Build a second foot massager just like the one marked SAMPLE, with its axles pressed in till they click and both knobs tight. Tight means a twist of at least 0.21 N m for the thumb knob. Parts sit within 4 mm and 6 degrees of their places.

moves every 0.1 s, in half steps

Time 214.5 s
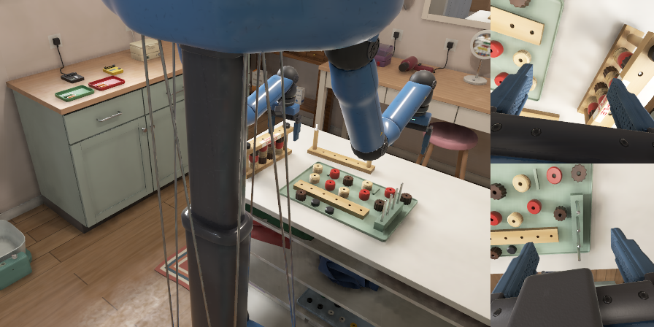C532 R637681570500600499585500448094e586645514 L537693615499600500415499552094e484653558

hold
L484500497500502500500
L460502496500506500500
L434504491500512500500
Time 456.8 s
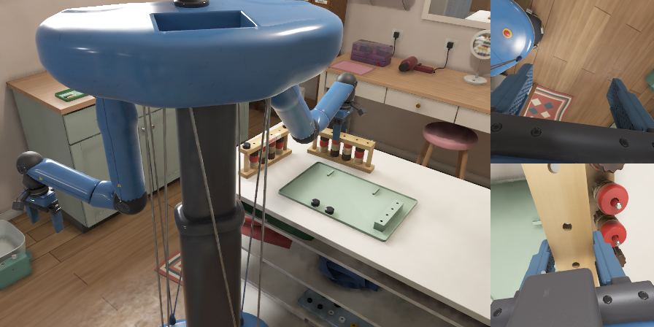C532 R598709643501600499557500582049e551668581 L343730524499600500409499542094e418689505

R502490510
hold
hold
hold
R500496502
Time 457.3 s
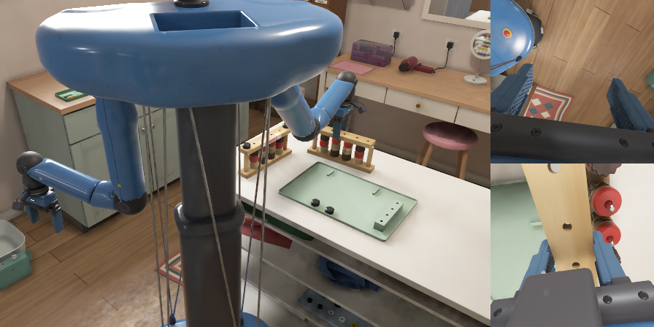C532 R598708644501600499557500582049e552668582 L343730524499600500409499542094e418689505

R502494504
R506490508
R510490510
R511492513
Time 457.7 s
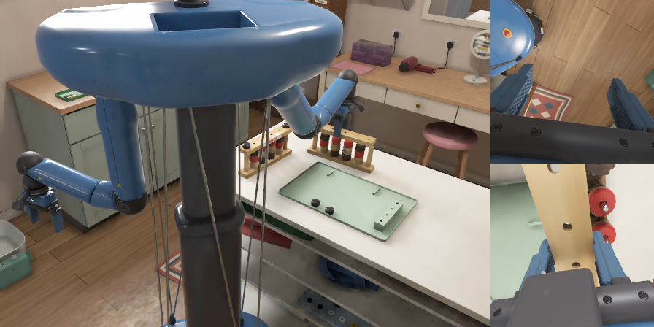C532 R599707646501600499557500582049e553666583 L343730524499600500409499542094e418689505

R511496515
R511498517
R513498519
R515498521
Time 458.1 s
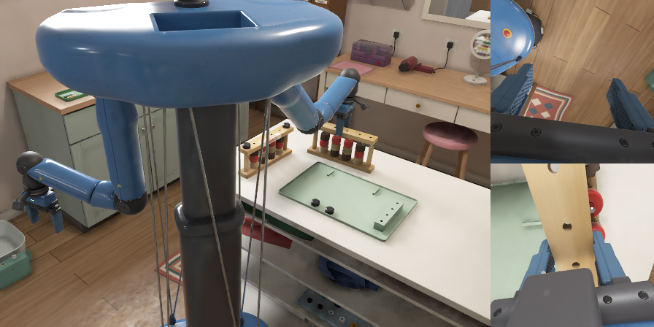C532 R602707649501600499557500582049e555662587 L343730524499600500409499542094e418689505

R517496521502498500500
R515498519
R511498515
R509498512500500500500
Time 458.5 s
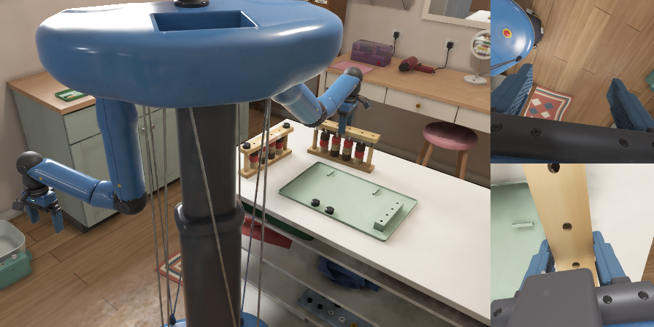C532 R605707654501600500557500582049e558657590 L343730524499600500409499542094e418689505

R510502508
R506502504
R502500502
hold
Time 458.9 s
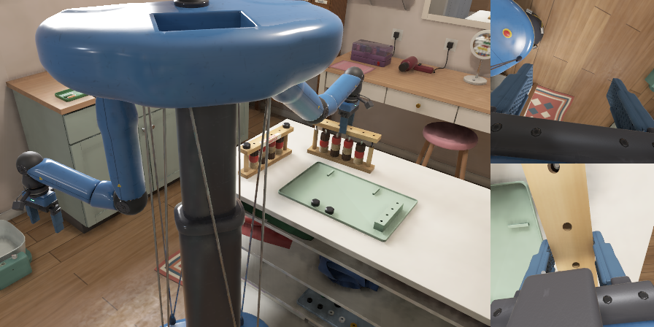C532 R607707655501600499557500582049e559655591 L343730524499600500409499542094e418689505

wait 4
R498500500
hold
hold
R498498500
hold
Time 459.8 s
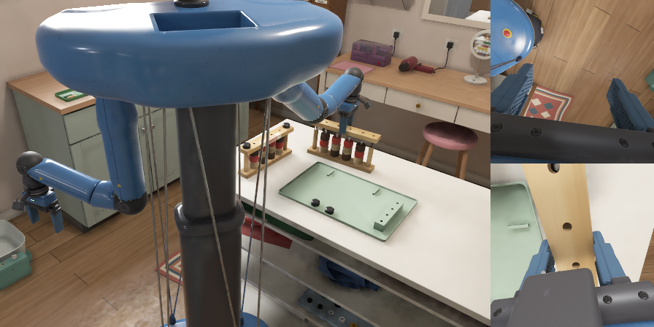C532 R606708655501600499557500582049e559655591 L343730524499600500409499542094e418689505

R498502500
R498504498
R498504498
R500504500
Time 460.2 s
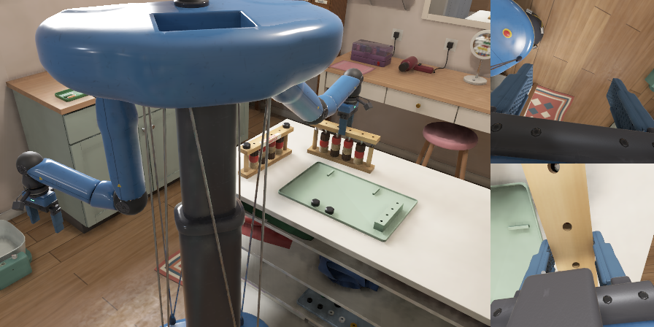C532 R606709655501600499557500582049e559656591 L343730524499600500409499542094e418689505

R500504500
R502502500
R500502500
hold
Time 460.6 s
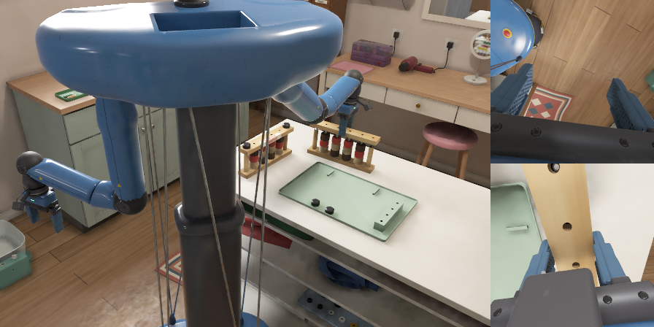C532 R606710655501600499557500582049e559656591 L343730524499600500409499542094e418689505

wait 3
R500498500
R500500500
R500502500
R498506500
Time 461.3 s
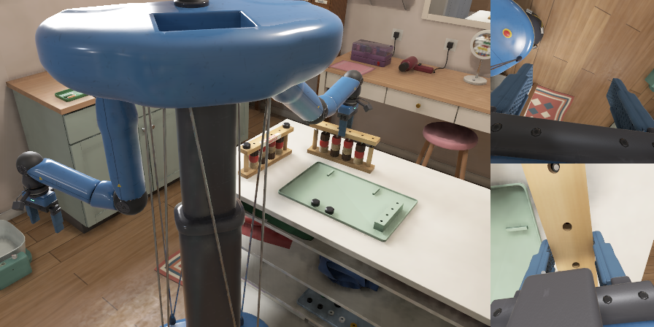C532 R606711655501600499557500582049e559656591 L343730524499600500409499542094e418689505

R498508500
R498510500
R498508500
R498508500
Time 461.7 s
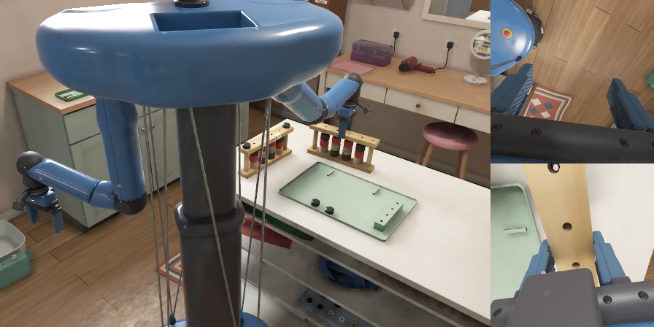C532 R606713655501600499557500582049e558656591 L343730524499600500409499542094e418689505

R500508500
R500508500
R500506500
R500504500
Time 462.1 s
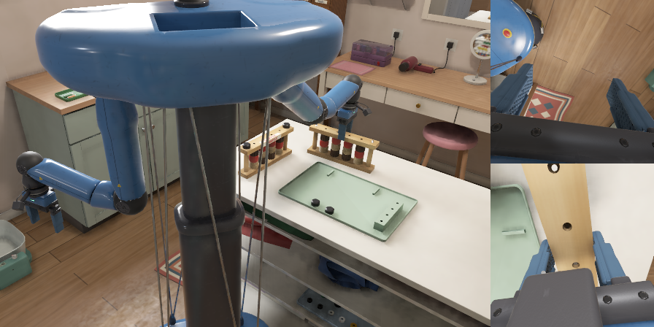C532 R606715655501600499557500582049e559656591 L343730524499600500409499542094e418689505

R500504500
R498502500
hold
hold
R498504498
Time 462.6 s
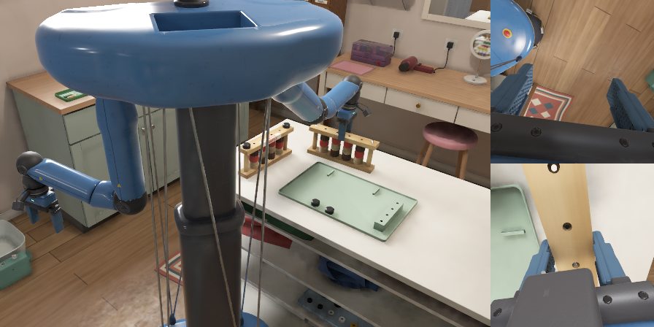C532 R606716655501600500557500582049e559656591 L343730524499600500409499542094e418689505

R498506500
hold
R498508500
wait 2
R498508500500500500515
R500506500
R500504500
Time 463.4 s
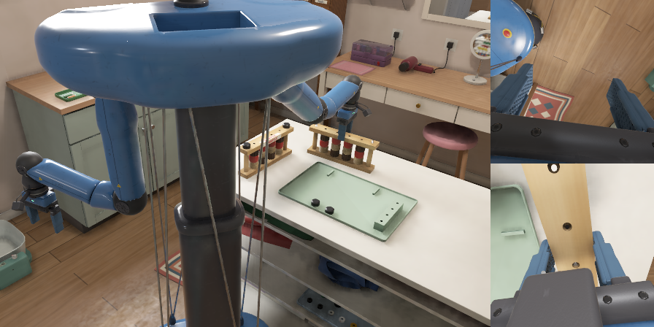C532 R606716655501600500557500582049e559656591 L343730523499600500409499542094e418689505

R500502500
hold
hold
hold
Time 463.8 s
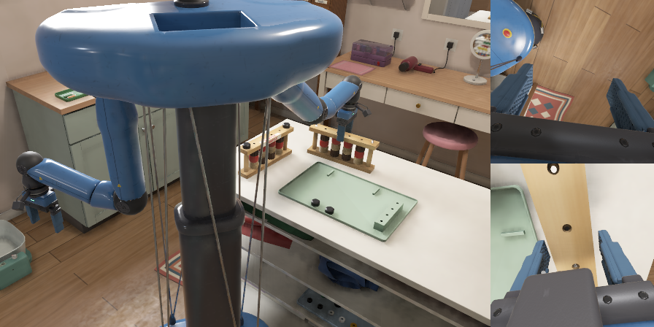C532 R606716656501600500557500582064e559656591 L343730524499600500409499542094e418689505

hold
hold
R500494500
R500486502
